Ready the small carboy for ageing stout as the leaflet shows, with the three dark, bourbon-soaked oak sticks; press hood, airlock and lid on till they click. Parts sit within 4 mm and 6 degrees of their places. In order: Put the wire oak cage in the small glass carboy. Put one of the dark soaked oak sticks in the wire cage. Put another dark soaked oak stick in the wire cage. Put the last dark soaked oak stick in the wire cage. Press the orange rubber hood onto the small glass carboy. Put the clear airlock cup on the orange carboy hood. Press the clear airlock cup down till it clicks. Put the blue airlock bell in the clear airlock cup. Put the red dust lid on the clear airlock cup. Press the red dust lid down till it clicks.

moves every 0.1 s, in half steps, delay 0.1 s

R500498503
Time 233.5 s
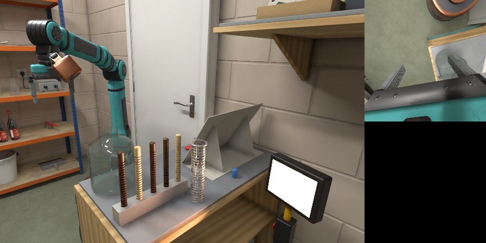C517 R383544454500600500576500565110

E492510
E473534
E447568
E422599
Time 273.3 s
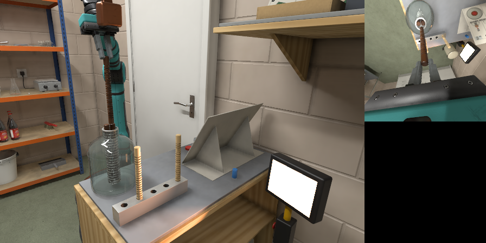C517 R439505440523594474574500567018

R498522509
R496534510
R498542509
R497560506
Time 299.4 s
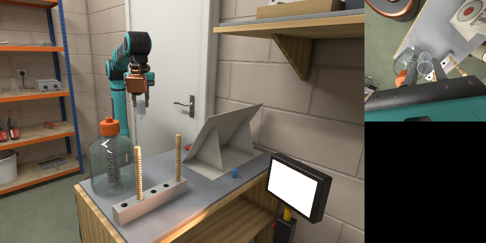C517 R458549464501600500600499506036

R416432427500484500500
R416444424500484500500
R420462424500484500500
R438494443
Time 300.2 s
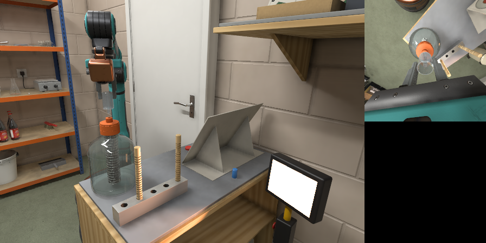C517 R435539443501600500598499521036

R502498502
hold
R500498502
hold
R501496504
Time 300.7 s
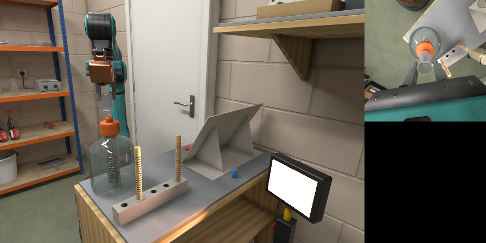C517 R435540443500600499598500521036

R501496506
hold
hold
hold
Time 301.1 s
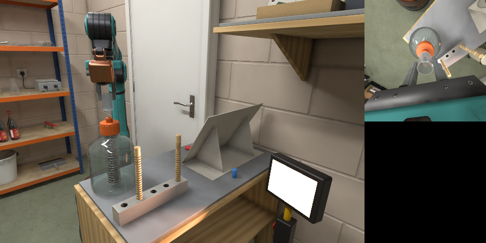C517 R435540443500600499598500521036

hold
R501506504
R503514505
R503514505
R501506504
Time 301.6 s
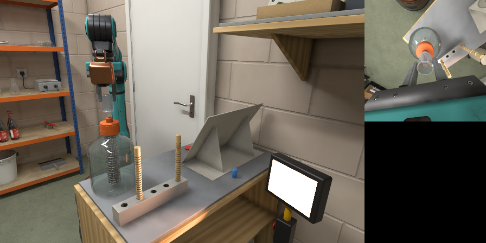C517 R436542443500600499598500521036

hold
hold
hold
R500512502
R500524502
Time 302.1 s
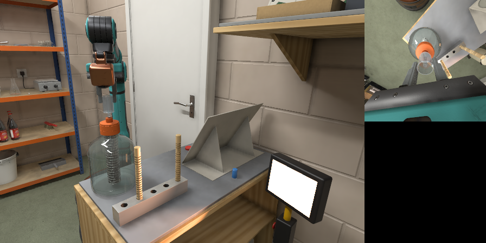C517 R436542443500600499598500521036

R500526502
R501518504
hold
hold
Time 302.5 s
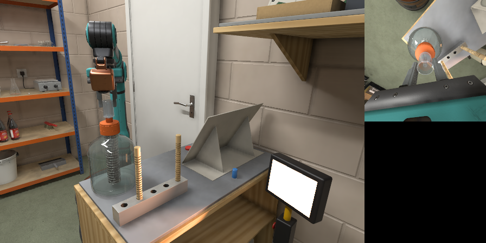C517 R436546443500600499598500521036

hold
R500498502500500500514
hold
hold
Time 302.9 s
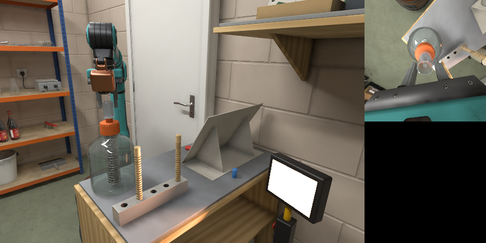C517 R436547443500600499598500521050

hold
R501494504
R501478504
R502460502
R499454504
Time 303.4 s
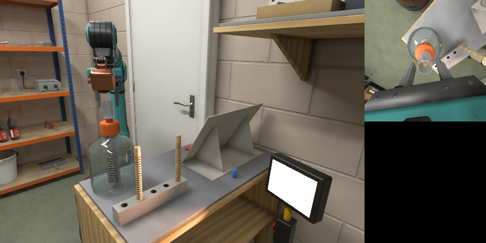C517 R436545443500600499598500521050

R499458506
R498472508
hold
hold
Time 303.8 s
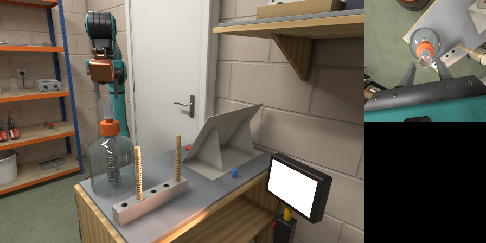C517 R435539444500600499598500521050

hold
R502496502500500500477
hold
hold
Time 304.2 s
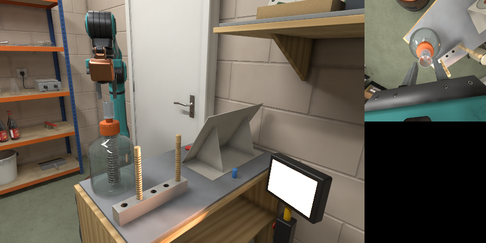C517 R436538444500600499598500521028

R499498504
hold
hold
hold
R502512500
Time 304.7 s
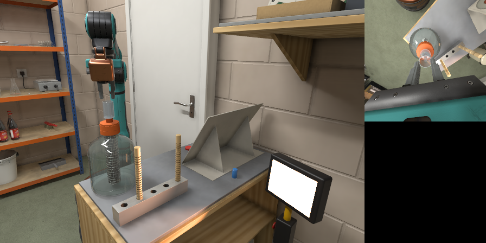C517 R435538444500600499598500521027

R503526497
R501524496
R500512500
hold
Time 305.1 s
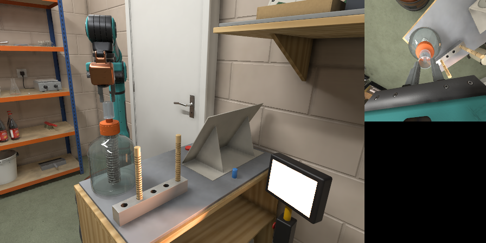C517 R436541443500600499598500521027

hold
R498474508
R501446515498498500504
R512440511495488495500
R528458504492474492500
R539482491490464489500
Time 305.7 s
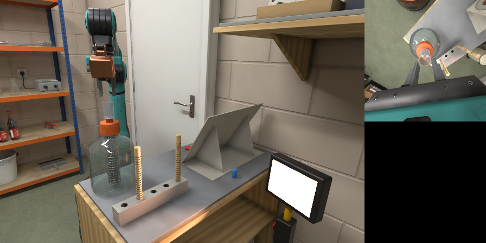C517 R436535444501600498597499524031

R545490488486460490500
R549490488485458488500
R553490488486456487505
R554490487487456486500
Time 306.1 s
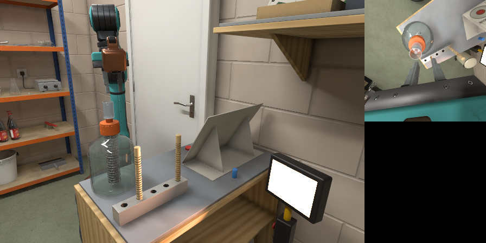C517 R445532442509599492587496548031

R555494486488456486500
R554494489489458485500
R557498490489458486500
R559500489487458485500
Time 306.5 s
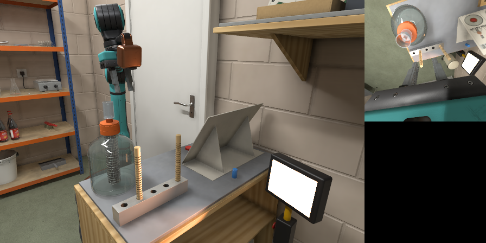C517 R453532439519598489573494568036

R560502490488456484500
R560504492489456483500
R562508490491456484505
R566510493492458484500
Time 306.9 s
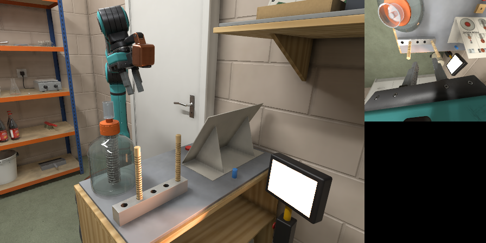C517 R464532437531594489552494585036

R569512494492458484500
R574516498492458482497
R579522501495456481500
R586530502496456480500
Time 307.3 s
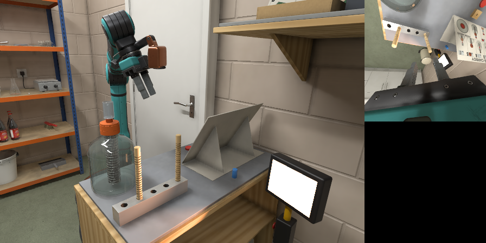C517 R475535435542591493527494596040

R590540501500458482500
R593550503501458482500
R597558507505458480500
R598560509506458480500
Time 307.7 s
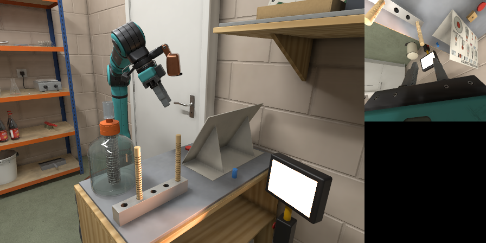C517 R491542435552585505501493600038

R598560510505458480500
R600560509505458480500
R600560509506458479500
R601560508506458479500
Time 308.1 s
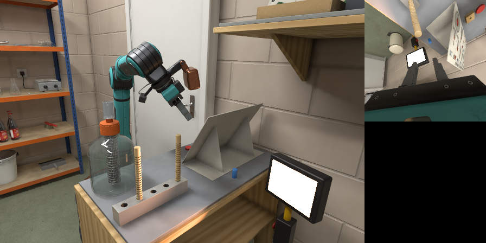C517 R511554436558578524471492595038

R602560505507458479500
R604562506506456481500
R602566511505456480500
R600572519504458481500
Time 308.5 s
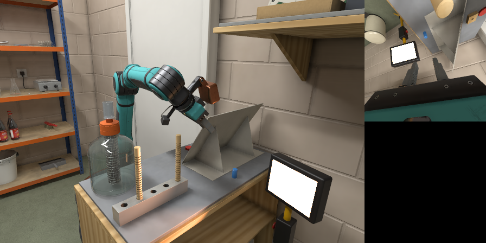C517 R526564437559570540449494586038

R593576530504462483500
R587586545503468487500
R577594558504474490500
R564598569500482494500
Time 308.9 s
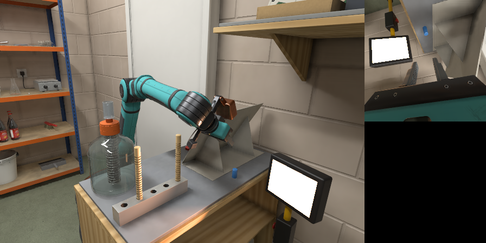C517 R545580442554563556428499570038

R552598575499488499500
R542596577496492501500
R537592576
R528578568497496503500
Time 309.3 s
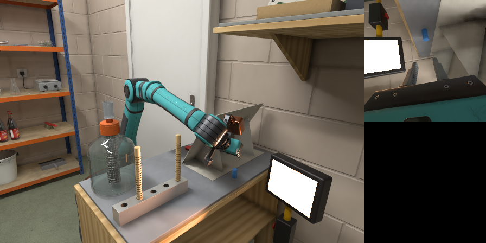C517 R555598455550563560423500564038

R521560553
R511534532
hold
hold
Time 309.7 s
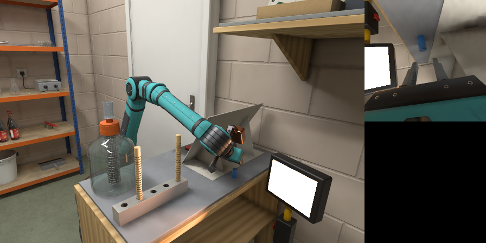C517 R558608463549564560422500563038

hold
R498498501
hold
R498506501
R497522500
R496536498
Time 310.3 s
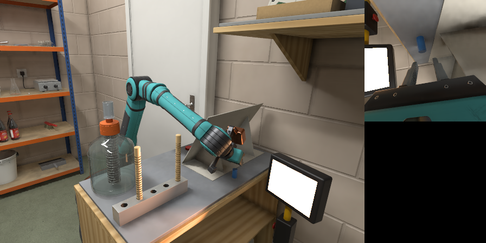C517 R558609463548564560422500563038

R499542498
R500532500
R498518501
R498504501
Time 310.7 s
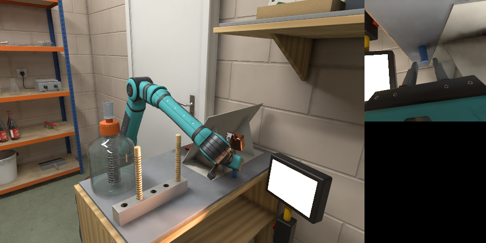C517 R558615463549564560422500563038

hold
hold
R498498501500500500476
hold
hold
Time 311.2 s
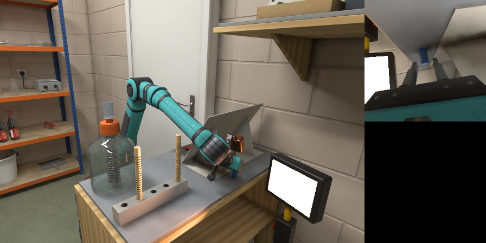C517 R558616463548564560422500563024

hold
R498488501
R498472501
R498460501
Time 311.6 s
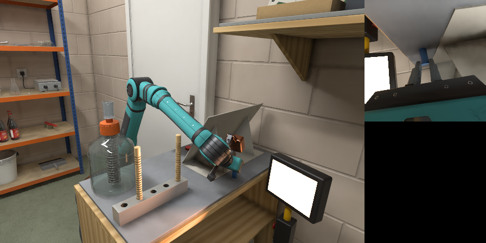C517 R558616463548564560422500563020

R500456503
R500468503
R501482502
hold
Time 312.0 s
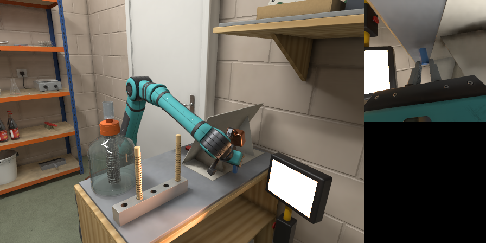C517 R558610463548564560422500563020

hold
R498496501
hold
hold
R489476486
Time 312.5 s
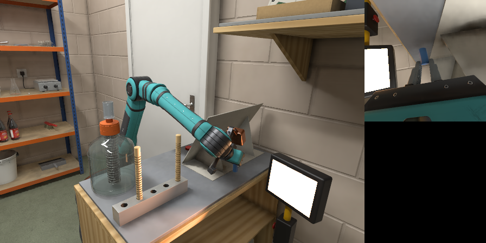C517 R558609463548564560422500563020

R478452469
R463422448500502500500
R454404437500504500500
R445394434500504500500
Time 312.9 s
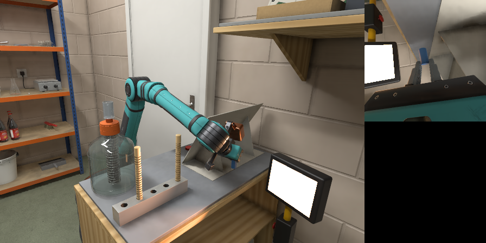C517 R554600457549564560423500564020

R441392435500506500500
R435392442500510500500
R429394451500516500500
R420396464500524500500
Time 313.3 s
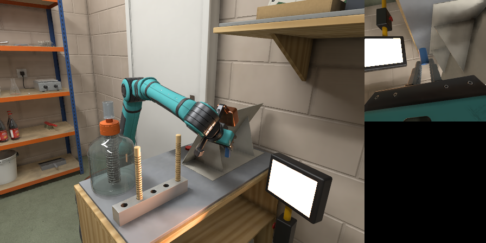C517 R544582445552564557426499567020

R412400476499530499500
R405406491499536499500
R397412501499540501500
R395418506499544502500
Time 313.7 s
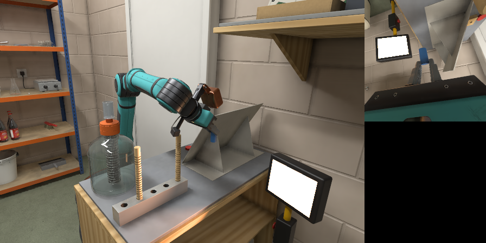C517 R526563441563564545442500582020

R396420505499546502500
R395420507500548500500
R393420508500548500500
R392420509497548501500
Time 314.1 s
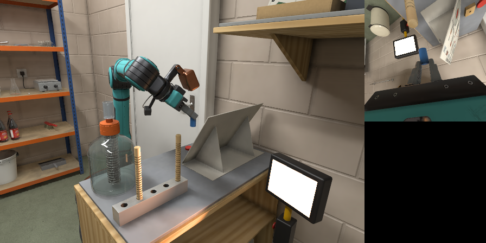C517 R509551441572564528464499593020

R390422507497548501500
R389424506498546501500
R385428505500546500500
R381436505500548500500
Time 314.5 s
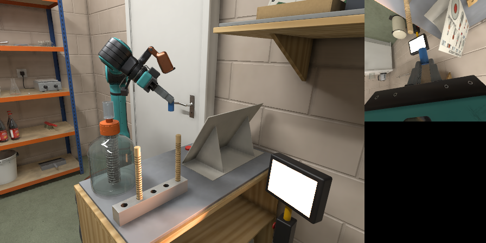C517 R487536442577564503496500600020

R376444503500548500500
R372456504500548500500
R370466504500548500500
R369476503500548502500
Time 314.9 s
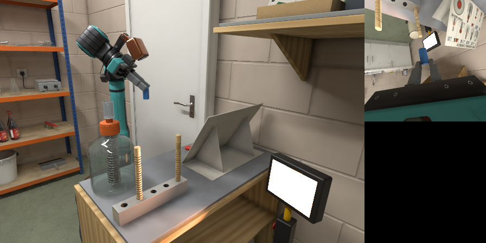C517 R465528442575563482525499597020

R367482503499548502500
R374494502498548501500
R386504502498546501500
R418516501500538500500
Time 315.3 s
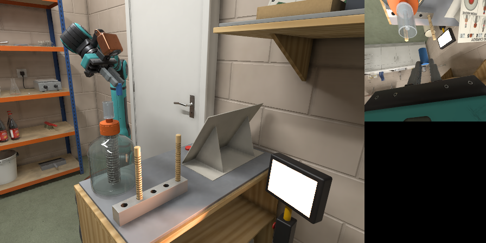C517 R442526442567563461551499586020

R450524502501530502500
R477522501
hold
hold
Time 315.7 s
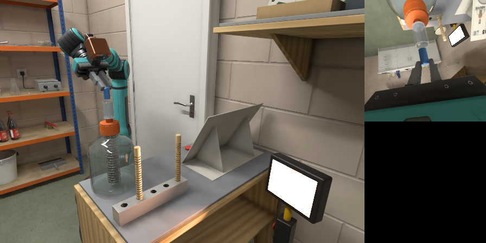C517 R436530442562563453562498579020

hold
hold
R502508506
R503520508
R503530508
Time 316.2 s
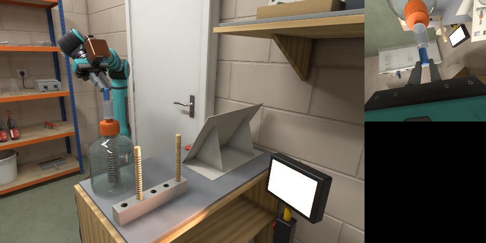C517 R436532442561563453562499579020

R499534506
R499534506
R501530504
R501518504
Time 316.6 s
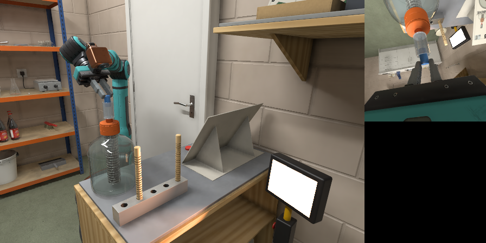C517 R436538443561563453562499579020

R501508504500502500500
hold
hold
hold
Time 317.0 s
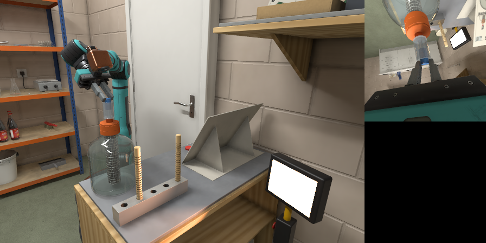C517 R436539443561563452563499578020

R500496500
R500496497
hold
R500498500500500500514
R500498503500500500510
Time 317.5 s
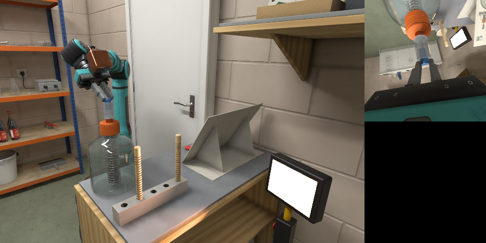C517 R436539442561563452562499578020

hold
hold
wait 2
R497472503
R499448506500500500504
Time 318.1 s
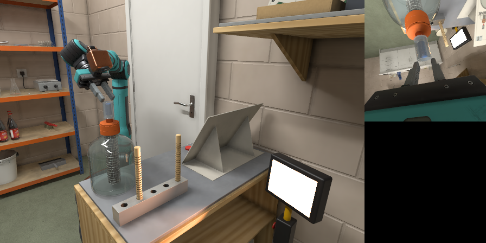C517 R436538442561564453563498578030

R515438522503500503500
R533452541506502508500
R553494563510502512500
R562534576513502516500
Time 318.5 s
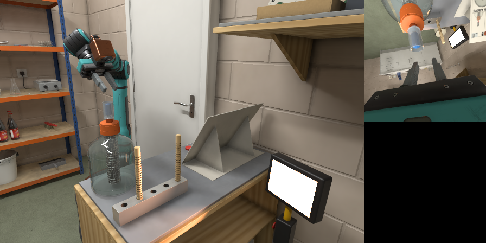C517 R441531448558567454563498577034

R566564583514504517500
R564576584516504516505
R563578585516504516500
R564580585516502515500
